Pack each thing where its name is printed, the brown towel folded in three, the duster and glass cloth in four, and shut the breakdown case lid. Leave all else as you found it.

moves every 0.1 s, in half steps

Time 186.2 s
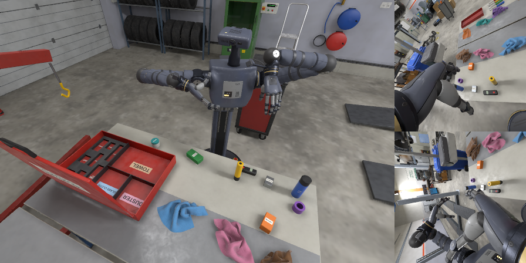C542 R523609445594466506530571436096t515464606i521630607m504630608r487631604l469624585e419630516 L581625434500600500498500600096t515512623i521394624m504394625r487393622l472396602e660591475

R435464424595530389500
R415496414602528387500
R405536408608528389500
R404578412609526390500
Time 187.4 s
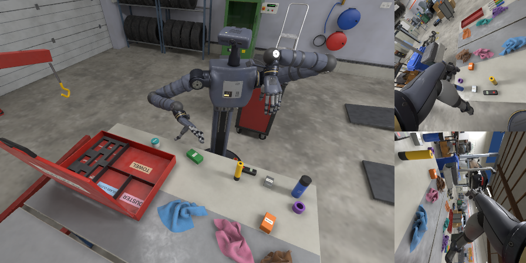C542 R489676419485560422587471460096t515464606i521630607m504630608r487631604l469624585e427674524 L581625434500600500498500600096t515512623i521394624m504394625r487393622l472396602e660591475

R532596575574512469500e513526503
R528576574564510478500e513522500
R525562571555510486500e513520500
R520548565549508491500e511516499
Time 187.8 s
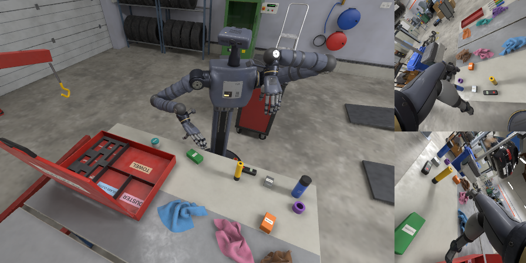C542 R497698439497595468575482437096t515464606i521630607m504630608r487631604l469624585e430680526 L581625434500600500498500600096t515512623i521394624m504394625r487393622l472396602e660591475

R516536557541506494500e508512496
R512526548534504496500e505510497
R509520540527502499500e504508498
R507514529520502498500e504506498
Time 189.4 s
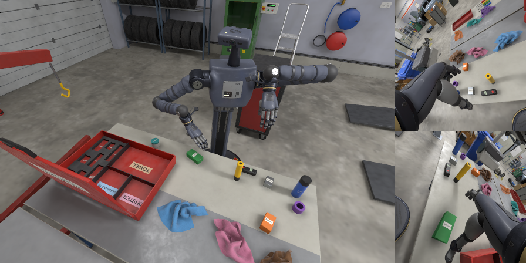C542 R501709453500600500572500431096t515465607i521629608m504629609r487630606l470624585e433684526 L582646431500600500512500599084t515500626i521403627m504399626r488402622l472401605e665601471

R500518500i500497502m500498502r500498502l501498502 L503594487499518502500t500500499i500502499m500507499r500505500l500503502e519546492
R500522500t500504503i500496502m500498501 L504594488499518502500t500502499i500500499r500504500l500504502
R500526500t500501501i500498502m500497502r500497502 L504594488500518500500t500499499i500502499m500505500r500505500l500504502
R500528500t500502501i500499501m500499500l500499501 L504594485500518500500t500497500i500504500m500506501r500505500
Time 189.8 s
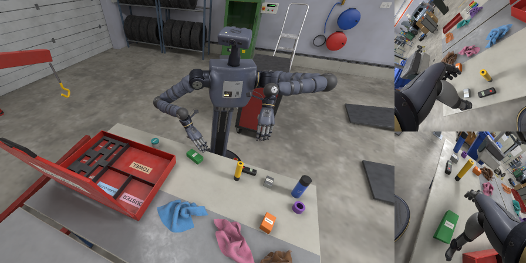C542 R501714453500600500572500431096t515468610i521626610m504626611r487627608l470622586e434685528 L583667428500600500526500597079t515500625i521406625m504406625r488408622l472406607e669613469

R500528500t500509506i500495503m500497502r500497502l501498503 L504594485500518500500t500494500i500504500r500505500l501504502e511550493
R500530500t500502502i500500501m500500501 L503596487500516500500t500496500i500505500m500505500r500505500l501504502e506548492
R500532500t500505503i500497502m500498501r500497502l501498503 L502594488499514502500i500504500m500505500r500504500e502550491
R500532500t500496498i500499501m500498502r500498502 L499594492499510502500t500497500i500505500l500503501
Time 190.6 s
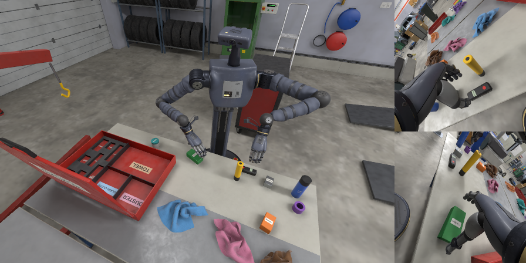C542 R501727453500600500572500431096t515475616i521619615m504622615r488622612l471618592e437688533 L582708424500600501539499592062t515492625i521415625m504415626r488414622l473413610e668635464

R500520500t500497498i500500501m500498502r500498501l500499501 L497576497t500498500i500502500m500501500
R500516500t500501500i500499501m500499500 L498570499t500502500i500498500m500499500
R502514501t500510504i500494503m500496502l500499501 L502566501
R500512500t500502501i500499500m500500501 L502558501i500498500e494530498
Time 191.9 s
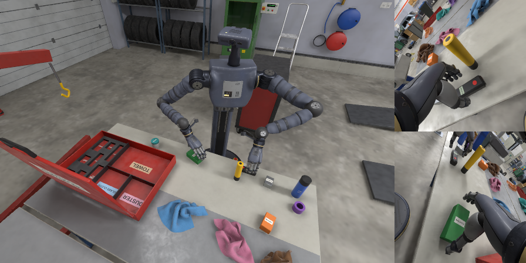C542 R501732453500600500572500431096t515475616i521618616m504620618r488620613l471616593e438690535 L582730423500600500539500592062t515492625i521415625m504415625r488414622l473414610e665650462

R502512501t500504502i500498501m500497501 L500518500t500494500i500503500r500502500l499501499
R500516503t500501501i500498502m500498502r500498502l500498502 L500526500t500498500m500503500r500503500l499497499
R499520502t500503502i500498501m500499500r500499501 L498528499t500495500i500503500l499499499
R500520500t500510504i500495502m500497501r500499501 L498526499t500488498i500507499m500505499r500502500l499499498
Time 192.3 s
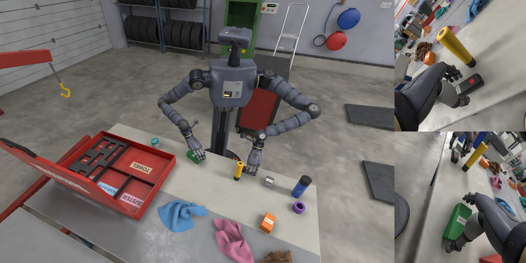C542 R501735454500600500572500430096t515477617i521617618m504617619r488618616l471614595e439691536 L582735423500600500539500592055t515488625i521418625m504418626r488417622l473417611e664653462

R500514500t500501500i500499500m500499500 L500520500t500497500i500502500m500501500
R500508500t500503501i500497502m500498501 L500514500t500503500i500499500
Rt500507502i500495502m500497501
Rt500512504i500492503m500496502 Lt500504500i500498500
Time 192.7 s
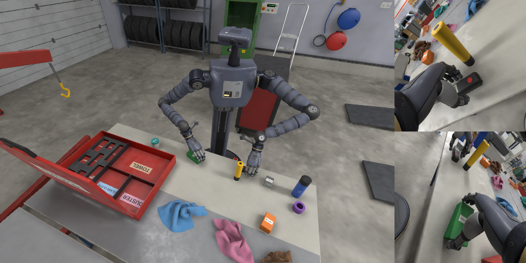C542 R501738454500600500572500430096t515486620i521611620m504614620r488617616l471614595e440691536 L582739423500600500539500592052t515486624i521419625m504419625r488418622l472416609e663656462

Rt500494498i501504499m500502500
Rt500489497i501506498
Rt500491496i500506497m500498502r500494503l500496503 Lt500496500i500504500m500504500r500504500l500505500
Rt500497499i500502499m500495503r500493504l500495504 Lt500495500i500505500m500505500r500505500l500506500
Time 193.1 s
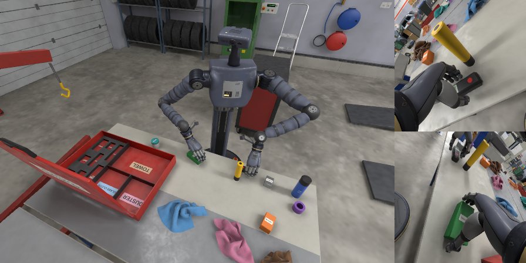C542 R501738453500600500572500430096t515478618i521616618m504614621r488614618l472612597e440691536 L582738423500600500539500592049t515486624i521421625m504421625r488420622l472419609e663656462

Rm500495503l500495504 Lt500495500i500505500m500505500r500505500l500506500
Rm500495503r500495503l500496503 Lt500496500i500505500m500505500r500505500l500506500
Rm500495503r500495502l501493504 Lt500496500i500505500m500505500r500505500l500506500
Rt500499499m500495502r500494501l501493504 Lt500496500i500505500m500505500r500505500l500506500
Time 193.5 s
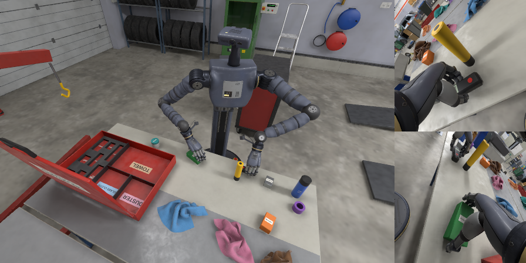C542 R501738453500600500572500430096t515478618i521617618m504607625r488607621l472604602e440691536 L582738423500600500539500592038t515480624i521427625m504428625r488426622l472427609e663655462

Rm500494501r500495501l500496502 Lt500496500i500505500m500505500r500505500l500506500
Rm500495500r500494500l500500501 Lt500496500i500505500m500505500r500505500l500505500
Rm500495500r500495500 Lt500501500i500505500m500501500r500505500l500505500
Rm500495500r499495500 Lt500493499i500502499m500501499r500505500l500502500
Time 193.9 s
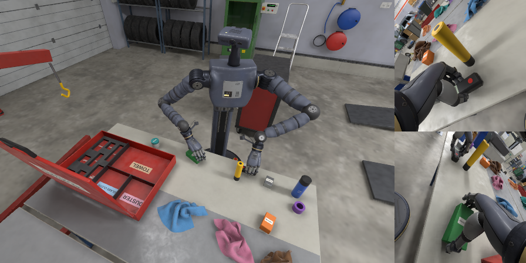C542 R501738453500600500572500430096t515477617i521617618m504601625r488600621l472602604e440691536 L582738423500600500539500592034t515480625i521432626m504431626r488432622l472433609e663655462

Rm500495500r500495500l500496502 Lt501484496i500505498m500503498
Ri500498501m499500500r500503500l500498501 Lt501477494i500508498m500505498r500502499
Rt500508503i500495502m500499500l499502499 Lt501480495r500503499
Rt500515505i500491503m500497500 Lt500480495i500511497m500506498l501501500
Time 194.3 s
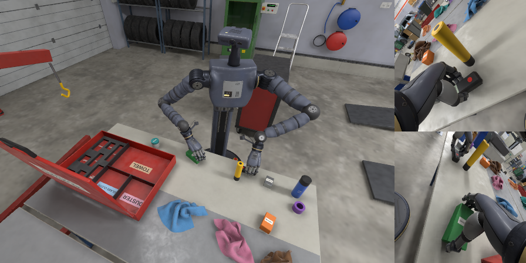C542 R501738453500600500572500430096t515478617i521615619m503601625r488602621l473598605e440691536 L582738423500600500539500592031t516477624i521430625m504431625r488432622l472433609e663655462

Rt500519506i500490504m501493501r500499500 Lt500481495r500503499
Rt499513504m501489501r500496501
Rt497511502i500495502m501484500r500494502l500499500 Li499510498m500506499
Rt497512502r500493502
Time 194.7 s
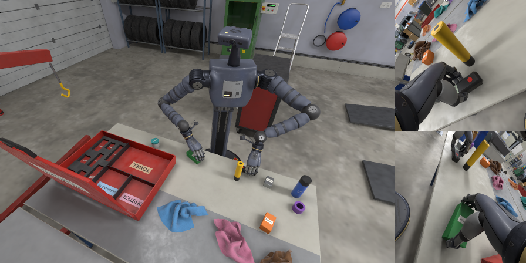C542 R501737453500600500572500430096t517485621i521606622m504604625r487604622l472599605e440691536 L582738423500600500539500592031t516477624i521431625m504431625r487432622l473434609e663656462

Rt496512502
Rt496511502m501484501r501495501
R500500500 L500496500
R500498500 L500492500
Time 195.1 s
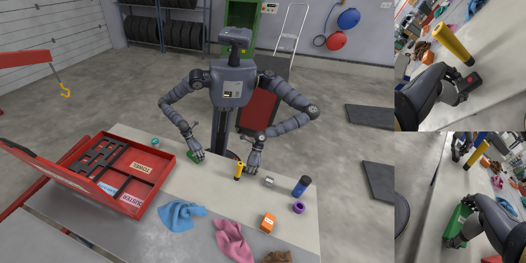C542 R501737453500600500572500430096t516485621i521606622m504604625r488604622l473597606e440691536 L582738423500600500539500592031t516477624i520431625m504431625r487432622l473434609e663655462

R500494500 L500482500e503484497
R500488500t495510502r500494501 L502472501t499481495i500511497e504480498
R500482500 L503456503e513472503
R501476498 L505442504e515464504
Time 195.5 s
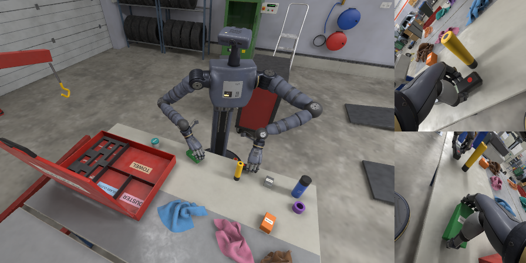C542 R501734453500600500572500430096t516484621i521606622m504604625r488603622l473597606e439691535 L582730423500600500539500592031t516477624i520431625m504431625r487432622l473434609e665651462

R502468494500498500500 L511430506e519454508
R504462488 L515422507500500500500e523450513
R505456484500496500500 L522418508500502500500e531446522
R506452479t495510502 L532422505500504500500e536448532
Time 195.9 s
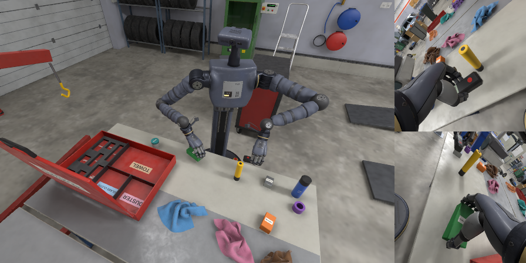C542 R501726451500600500573500432096t515484621i521606622m504604625r488603622l473597606e438690530 L587714425500600500539500592031t516477624i520431625m504431625r487432622l473434609e670641465

R507448475500496500500e498500458 L547430502500506500500e545452546
R509446473498494499500e501502452 L561438501500508500500e552456560
R510450475500494500500 L570444500502510501500
R508454478500496500500 L570444500502512501500t498481495
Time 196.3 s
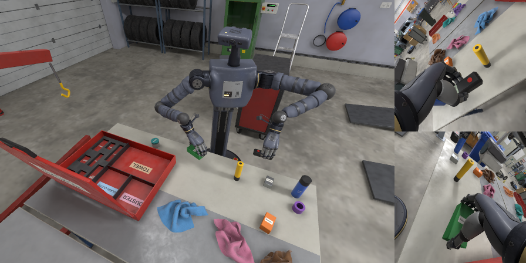C542 R503716445500600500576500434096t515483621i521605623m504603625r488603622l473597606e437690520 L598702425500600500544500590031t516477624i520431625m504431625r487432622l473434609e681631478

R505464481500496500500 L564452497500510500500
R504472485t497510502m501484501r500494501 L552462499500508500500
R503480490 L537474499500506500500
R502488494 L521484499500504500500
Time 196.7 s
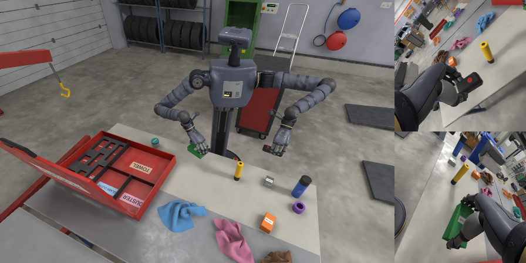C542 R504709442500600500577500436096t515483621i521605623m504603625r487603622l473597606e437689513 L610693425499600499550501586031t515477624i520431625m504431625r487432622l473434609e688629490

L508492499
hold
hold
hold
B500500498
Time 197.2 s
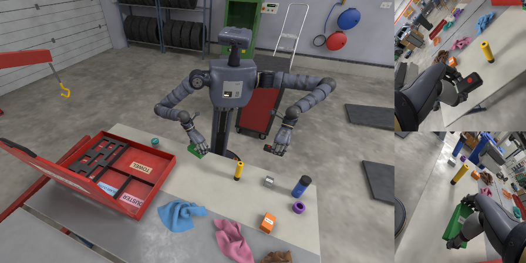C542 R504709442500600500577500436096t515483621i521605623m504603625r487603622l473597606e437689513 L611692424499600500551501586031t515477624i520431625m504431625r487432622l473434609e688629491

B500500494
B500500486
Rt498510502i499498501r501493502 B500500479
R497500500 B500500472
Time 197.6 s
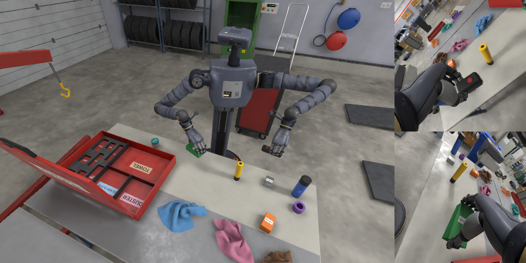C542 R501709444500600500574500433096t515483621i521606623m504603625r487603622l473597606e436689517 L606692423499600500554501584031t515477624i520431625m504431625r487432622l473434609e686629486

B500500465
Ri500497501m502484501r500495501 B500500458
B500500452
L498498499 B500500447
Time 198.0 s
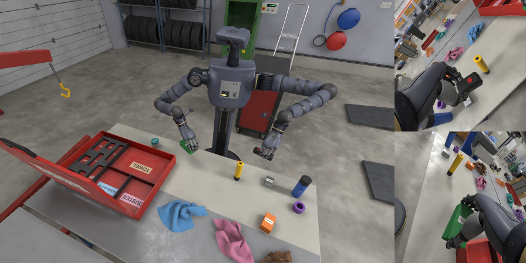C542 R491709450500600500567500426096t516483621i521606623m504603626r488603622l473598606e434689532 L594692418499600500562501578031t515477624i520431625m504431625r487432622l473434609e679629471

R499498502 B500500442
B500500437
R499500502 L499500502 B500500432
B500500428
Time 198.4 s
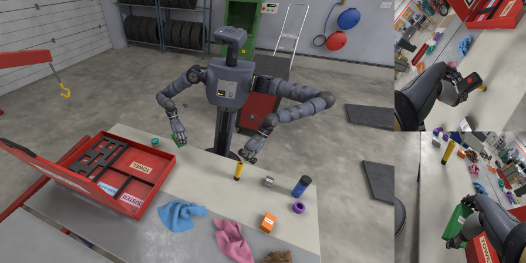C542 R473709466500600500550500413096t516483621i521605623m504603626r488603622l472598606e435689556 L567692413499600500577501564031t515477624i520431625m504431625r487432622l473434609e663629449

R499500502 B500500424
L499498502 B500500421
B500500419
B500500418
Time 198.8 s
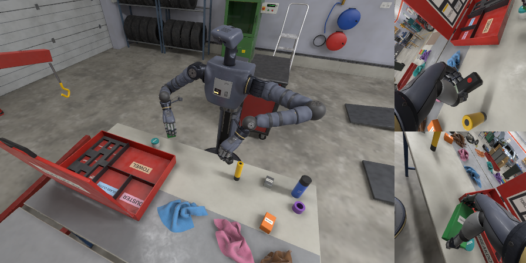C542 R457709488500600500528500404096t516483621i521605623m504603626r488603622l472598606e441688584 L536692414499600500590500544031t515477624i520431625m504431626r487432622l473434609e638629427

B500500417
B500500416
B500500416
B500500416
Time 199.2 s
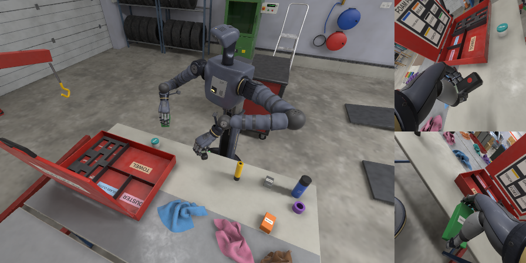C542 R447709515500600500503500400096t516483621i521605623m504603626r488603622l472598606e456688612 L505692423499600500598500520031t515477624i520431625m504431626r487432622l473434609e606629410

B500500418
Lt500481495m501507497r501503499 B500500420
B500500423
B500500426
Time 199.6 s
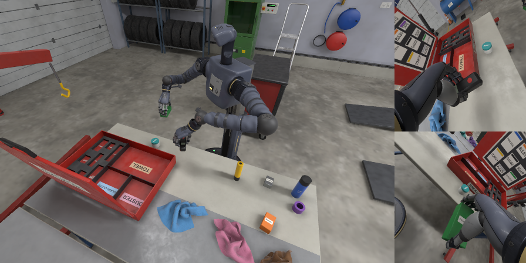C542 R444709542500600500479500402096t516483621i521605623m504603626r488603622l472598605e476688634 L478692440500600500600500495031t515477624i521431625m504431625r488432621l473434609e573629402

Rt496510501i500498500m501484500r501494501 B500500430
B500500434
B500500439
B500500444
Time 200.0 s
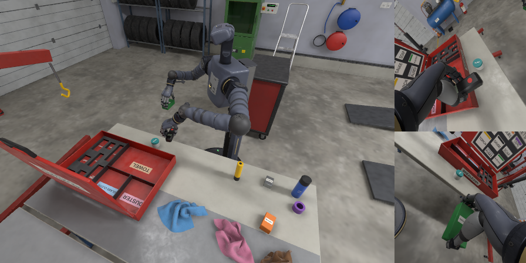C542 R446709562500600500461500408096t516484620i521606622m504603626r488603622l472599605e496688649 L461692455500600500597500477031t515477624i521431625m505431625r488432621l473434609e544629401

L501500498 B500500450
B500500456
B500500462
B500500469
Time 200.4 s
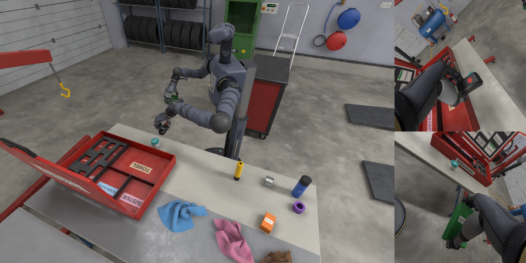C542 R451709580500600500447500415096t516484620i521606622m504603626r488603622l472599605e512688656 L448692472500600501593500462031t515477624i521431625m505431625r488432621l473434609e525629404

R500500497 L501498498 B500500476
B500500483
R500498497500498500500 L503500497 B500500490
B501500497
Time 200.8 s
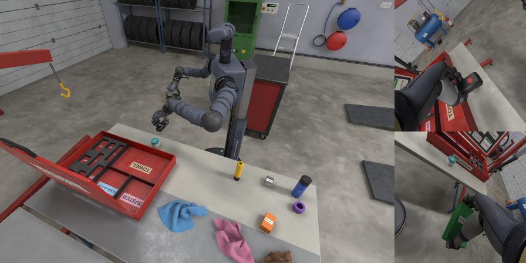C542 R453709585500600500443500418096t516484620i521606622m504603626r488603622l472599605e518689658 L444692478500600500590501457031t515477624i521431625m505431625r488432621l473434609e518629406

B508500503
Lt501481495i500510498m500506498 B520500509
R494502501 B532500514
L488504498 B542501519
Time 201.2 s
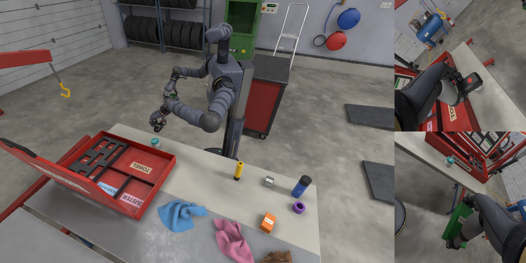C542 R445708583499600500445499417096t516484620i521606622m504603626r488603622l472599605e508689656 L439692475499600500591501459031t515477624i521431625m504431625r488432621l473434609e513629405

B551501523
R497500497 B558501525
R500500497 L501500498 B562501526
B564502528
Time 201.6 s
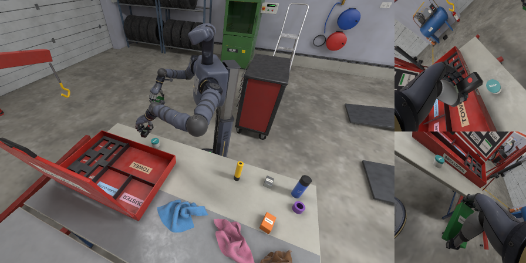C542 R417709571500600500451500413096t516484620i521606622m504603626r488603622l472599605e475689649 L419692463499600501594501466031t515477624i521431625m504431625r488432621l473434609e499629398

B564502528
B561502525
B555501522
B547501519
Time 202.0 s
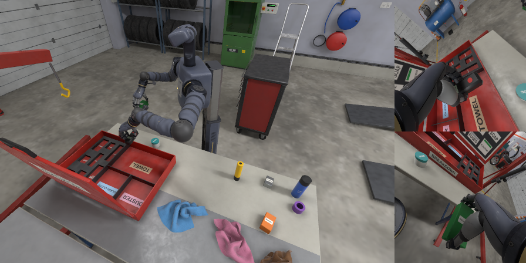C542 R391709557500600500458500409096t516484620i521606622m504603626r488603622l472599605e440689638 L401693449500600501596500473031t515477624i521431625m504431625r488432621l473434609e485629390

B537501516
B526501512
R506496502 B514500505
L505496504
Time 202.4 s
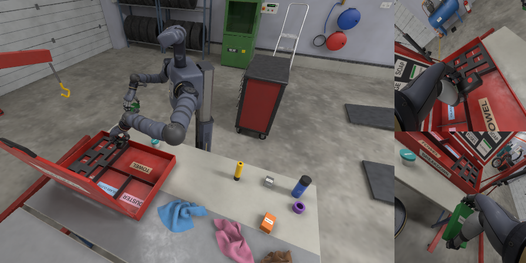C542 R376709548500600500462500408096t516484620i521606622m504603626r488603622l472599605e425689633 L391693440500600501597500477031t515477624i521431625m504431625r488432621l473434609e478629386

hold
Rt495510502i501498501m500484501r500495501
hold
hold
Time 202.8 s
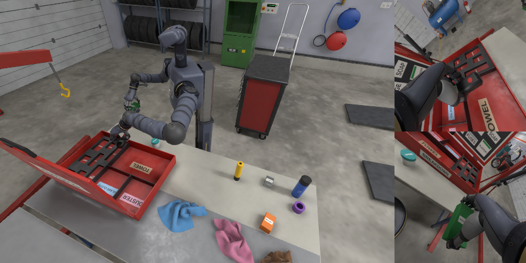C542 R377709548500600500462500408096t516484620i522606623m504603626r488603622l472599605e425689633 L392692441499600500597501477031t515477624i521431625m504431625r488432621l473434609e478629386

R493500489
R489500478
R479500462
R467500442
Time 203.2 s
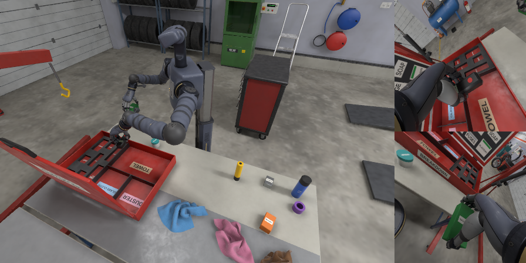C542 R375709545500600500462500408096t515484620i522606623m504603626r488603622l472599605e421691628 L391692441499600500597501477031t515477624i521431625m504431625r488432621l473434609e478629386

R457502426500498500500
R450502419
R450502416
R451502414
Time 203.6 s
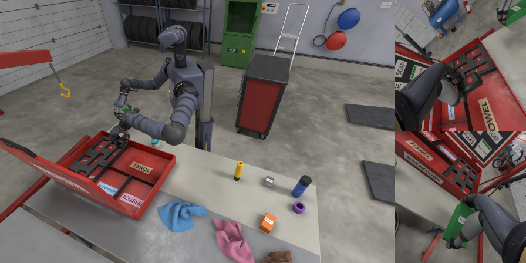C542 R364710526500600500463500407096t515484620i522606623m504603626r488603622l472599605e407696611 L391693441500600500597501477031t515477624i521431625m504431625r488432621l473434609e478629386

R451502414
R450502416499498502500
R449502417t497510502
R450502416
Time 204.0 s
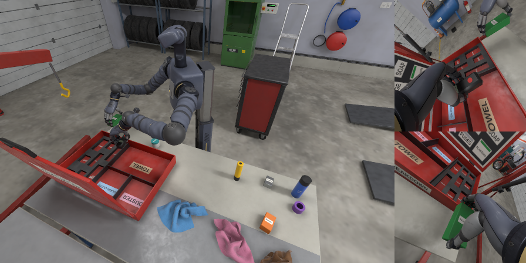C542 R354710510500600500464500407096t515484620i522606623m504603626r488603622l472599605e397695592 L391692441500600500597501477031t515477624i521431625m504431625r488432621l473434609e478629386

R450502416
R450502416499500502500
R450504416
R451506417499498502500
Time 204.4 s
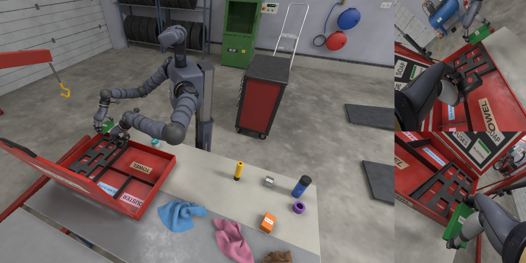C542 R341711489501600501464501407096t515484621i522606623m504603626r488603622l472599605e390690573 L391692441500600500597501477031t515477624i521431625m504431625r488432621l473434609e478629386

R457512426
R465520435
R475532451
R482540468
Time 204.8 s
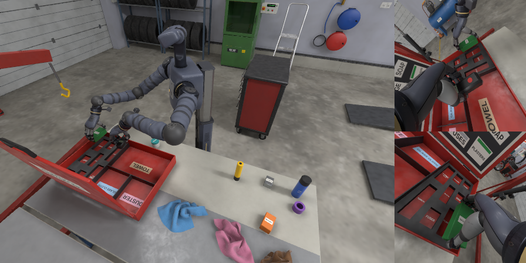C542 R334715475501600501465501406096t515484621i522606623m504603626r488603622l472599605e388684558 L391693441500600500597501477031t515477624i521431625m504431625r488432621l473434609e478629386

R490546484
R495548493
R500546497
R503538500
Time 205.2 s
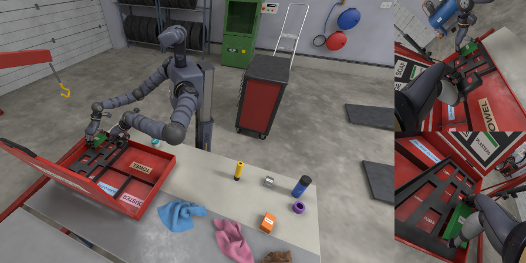C542 R332725472500600500465500406096t515484621i522606623m504603626r488603622l472599605e389685555 L391692441500600500597501477031t515477624i521431625m504431625r488432621l473434609e478629386

R502526501
R500516500t498510502i499498501
hold
hold
